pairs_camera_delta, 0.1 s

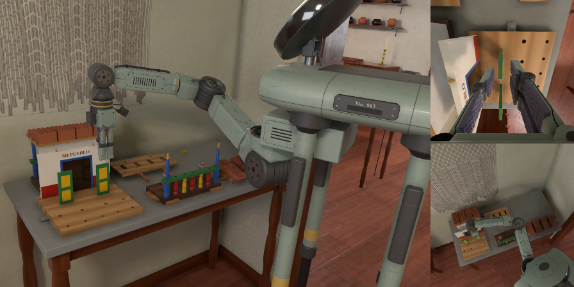R -357 28 1185, -7 94 32, 64 29 -71, 26. Base. Camera 590, 7 -94 -33

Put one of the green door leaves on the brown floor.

position x=-4 y=+7 z=+2 rotation rx=+0.1 ry=-0.2 rz=+0.5
